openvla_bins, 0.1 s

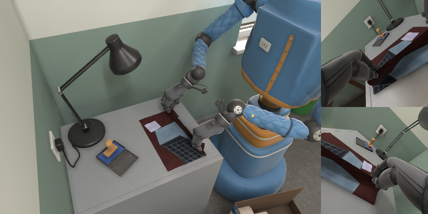R 47 10 1103, -21 76 61, -89 11 -44, 0, tips 15 51 120, 24 57 123, 6 59 125, -13 51 119. L 154 154 956, -21 77 61, 89 -11 45, 0, tips 15 -44 124, 24 -51 125, 6 -52 127, -13 -47 121. Camera 824, 1 -72 -69

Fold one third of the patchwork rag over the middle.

124 134 130 130 132 124 0 128 128 128 128 128 128 128 128 128 128 128 128 125 132 130 130 132 124 0 128 128 128 128 128 128 128 128 128 128 128 128
